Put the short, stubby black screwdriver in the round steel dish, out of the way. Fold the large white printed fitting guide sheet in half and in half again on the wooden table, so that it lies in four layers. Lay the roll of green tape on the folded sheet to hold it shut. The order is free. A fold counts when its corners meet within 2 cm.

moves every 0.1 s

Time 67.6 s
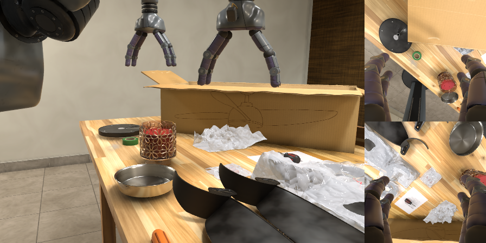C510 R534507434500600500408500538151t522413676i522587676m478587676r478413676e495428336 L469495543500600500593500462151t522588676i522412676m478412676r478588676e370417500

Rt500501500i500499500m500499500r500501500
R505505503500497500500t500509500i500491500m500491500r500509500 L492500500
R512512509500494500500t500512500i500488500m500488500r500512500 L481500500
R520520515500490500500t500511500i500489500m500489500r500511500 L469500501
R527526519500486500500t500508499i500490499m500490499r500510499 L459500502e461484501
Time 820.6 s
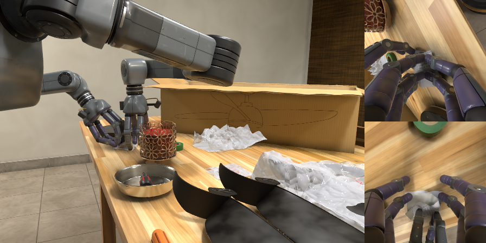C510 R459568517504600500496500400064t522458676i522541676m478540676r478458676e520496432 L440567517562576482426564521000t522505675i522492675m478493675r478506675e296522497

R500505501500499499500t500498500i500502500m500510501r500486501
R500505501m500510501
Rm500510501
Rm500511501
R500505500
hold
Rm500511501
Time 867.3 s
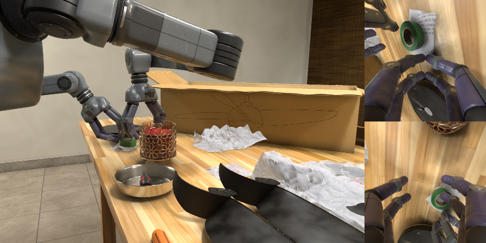C510 R465558515508599492419502441077t522451676i522547676m478547676r478453676e521493433 L437566533560580505420560500000t522509675i522491676m478490676r478509676e294521496

R492501498495494507500t500494500 L494502498t500498500i500501500m500502500r500499500
R493502498495495507500 L497503499t500495497i500509495m500509495r500491495
R492503499495494506500 L499504499t500488493i500520489m500520489r500480489
R492504499494494506500 L499505499t500482490i500529483m500528483r500472483
R492506498496496505500 L499505500t500489494i500519490m500519490r500481490
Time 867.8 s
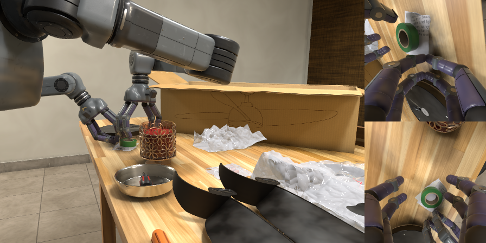C510 R460559513497598482427486433090t522445676i522555676m478554676r478446676e518495435 L435568532560580505420560500000t522507674i522494674m478493674r478506674e292521495

R493508498 L499504500t500496498i500509496m500509496r500491496
R493510499 L500503499t500502501i500500501m500500499r500500499
R493510500500500500500 Lt500503501i500500501r500500499
R495508500 Li500501499m500500499r500500499
Lt500497498i500512494m500511495r500489495
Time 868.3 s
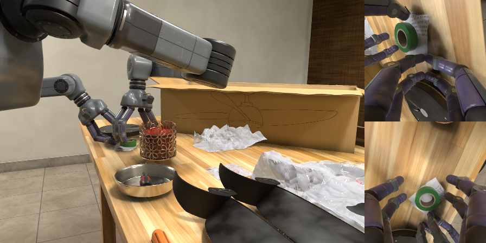C510 R456564513495598481428483432090t522445676i522555676m478554676r478446676e517498436 L435568532560580505420560500000t522507673i522491676m478491674r478508674e292521495

Lt500489494i500523487m500522489r500478489
Lt500485492i500527485m500527486r500474486
Lt500485492r500474486
R499502501 Lt500485493i500526486m500527486
R498505501
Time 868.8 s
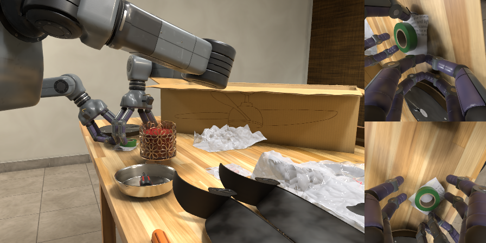C510 R456565513495598481428483432090t522445676i522555676m478554676r478446676e517498436 L435569532560580505420560500000t522506673i522493674m478493674r478506673e292521495

R497505501 Lt500484492i500527485r500474486
R496503501
R496501500 Lt500484493m500527485
R496501500 Li500528485r500473486
R496501500 Lm500528485
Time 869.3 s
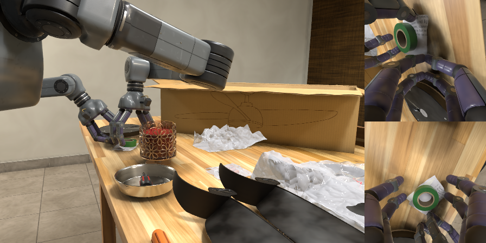C510 R454565513495598481428484432090t522445676i522555676m478554676r478445676e516499437 L435569532560580505420560500000t522505673i522493675m478493674r478506674e292521495

R496501500 Lt500484492
R496501500 Li500529484r500473485
hold
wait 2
R500501500
R498500500r500501500
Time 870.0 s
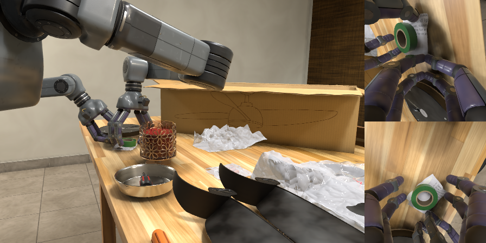C510 R453565513495598482428484432090t522445676i522555676m478554676r478445676e516499438 L435569532560580505420560500000t522505673i522493675m478493675r478506674e292521495

R497500501
R497501501
R498501501
R498500500
R498500500
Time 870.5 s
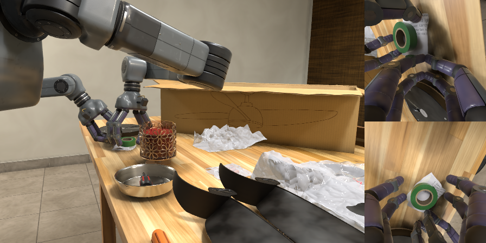C510 R451565513495598481428484432090t522445676i522555676m478554676r478445676e515499439 L435569532560580505420560500000t522505673i522493675m478493675r478506674e292521495

Rr500501500
hold
hold
R502500500
R504500500
R504500500
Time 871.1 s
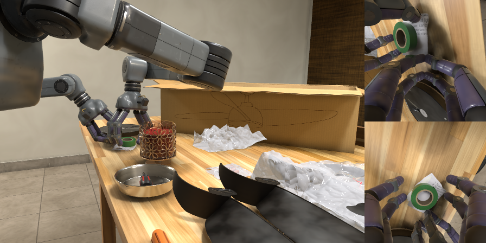C510 R452565514495598481428483432090t522445676i522555676m478554676r478446676e515499438 L435569532560580505420560500000t522505673i522493675m478493675r478506674e292521495

R504499499
R505498499
R506498499r500499500
R506498499
R505497500
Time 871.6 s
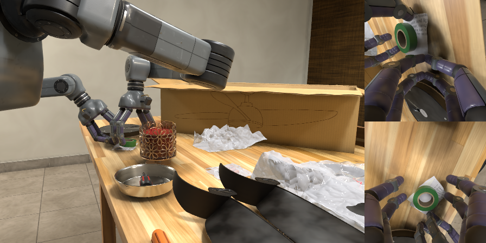C510 R455564513495598481428483432090t522445676i522555676m478554676r478445676e516498437 L435569532560580505420560500000t522505673i522493675m478493675r478506674e292521495

R503498500
hold
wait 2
L500499500
L500495500
L499491500
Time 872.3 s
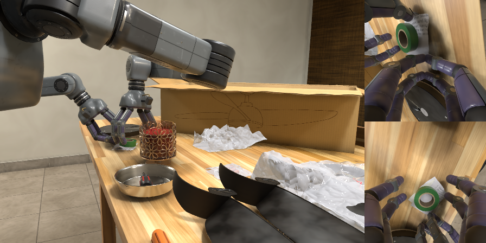C510 R456564513495598481428483432090t522445676i522555676m478554676r478445676e517498437 L435567532560580505420560500000t522506674i522493675m478493675r478506674e292521495

L497488500
L496489500
L498494500
L499498500
hold
Lt500486493i500525487m500524487r500477487
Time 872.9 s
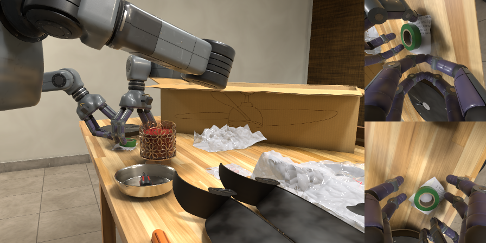C510 R456564513495598481428483432090t522445676i522555676m478554676r478445676e517498437 L433563532560580505420560500000t522506674i522493675m478493675r478506674e291519496

R501494500 L497493500t500493495i500517490m500517490r500484491
R502487501 L493484499t500511500i500495498m500495498r500506498
R502485505502497500500 L488477499t500524501i500475501m500475501r500526501
R502488509504493499500 L483473498t500523502i500469502m500470502r500531502
R502491512505491499500 L478471499t500521502i500475503m500476503r500525503
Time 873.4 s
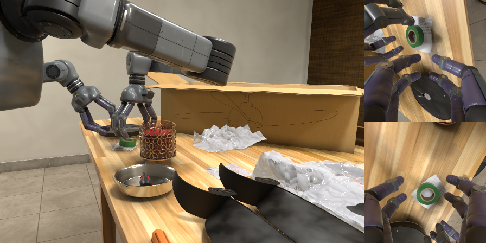C510 R457559515496599484432486428090t522445676i522555676m478554676r478445676e517496437 L428554531560580506420560500032t522526675i522475676m478475675r478525675e285514495

R501493512505490500500 L473472500t500510501m500489501
R502494512505490500500 L469475500i500497500m500497500r500503500
R502495512505491499500 L466478499t500501500
R502497512505491499500 L465483500
R502499512506490499500 L465487500t500499500m500501500
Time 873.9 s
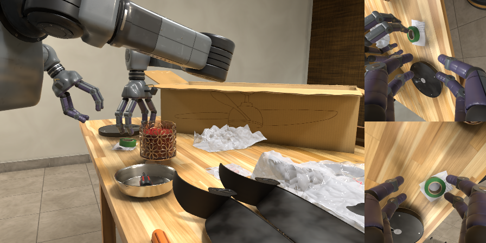C510 R458556523499600493446493416090t522445676i522555676m478554676r478445676e517494439 L411541531560580506420560500053t522536676i522464676m478464676r478536676e269495489

R503500512506490500500 L471492501
R503501511505491500500 L479496501t500499500i500501500r500499500
R502501508504494500500 L488498501m500501500
hold
hold
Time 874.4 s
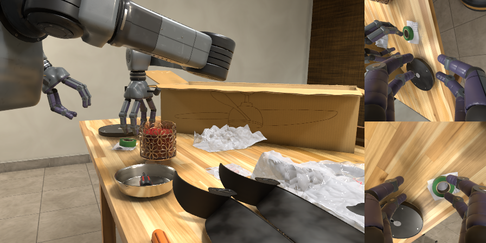C510 R459556528500600500458500409090t522445676i522555676m478554676r478445676e517493439 L401539531560580505420560500051t522535676i522465676m478465676r478535676e262481484

R500488499
R499476497
R498467492
R497463486
R498460480
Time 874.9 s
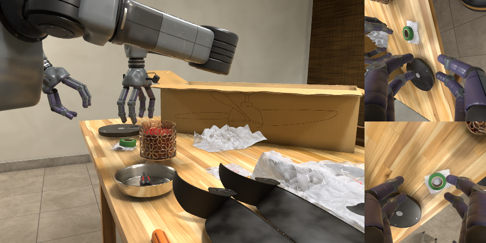C510 R458542524500600501458501409090t522445676i522555676m478554676r478445676e519489438 L401539532560580505420560500051t522535676i522465676m478465676r478535676e262482484

R497462474
R498466470
R497472466
R498478466
R499485469
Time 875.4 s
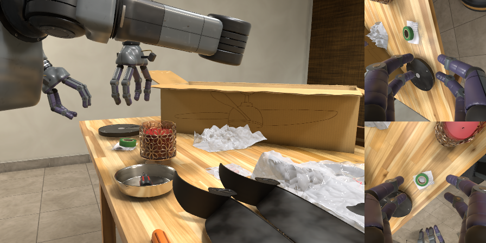C510 R457525507500600502458501409090t522445676i522555676m478554676r478445676e525483429 L401539531560580505420560500051t522535676i522465676m478465676r478535676e262482484

R499493482
R499499494
hold
hold
hold
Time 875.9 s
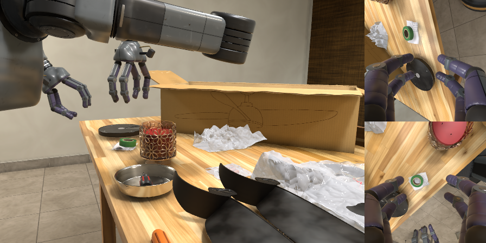C510 R456524503500600501458501409090t522445676i522555676m478554676r478445676e526483426 L401539532560580505420560500051t522535676i522465676m478465676r478535676e262482484

hold
hold
hold
hold
hold
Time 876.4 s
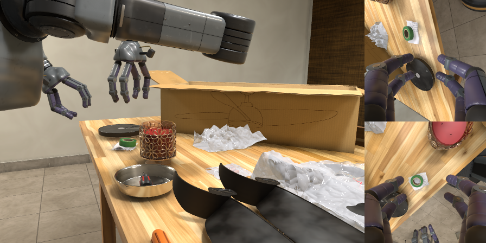C510 R456524503500600501458500409090t522445676i522555676m478554676r478445676e526483426 L401539532560580505420560500051t522535676i522465676m478465676r478535676e262482484

hold
hold
hold
hold
hold
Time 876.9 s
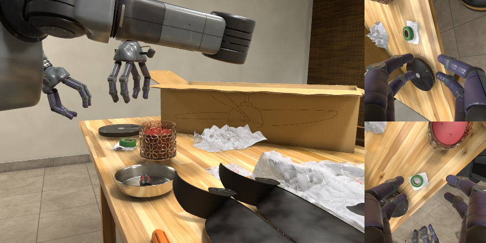C510 R456523503500600501458500409090t522445676i522555676m478554676r478445676e526483426 L401539531560580505420560500051t522535676i522465676m478465676r478535676e262482484

done
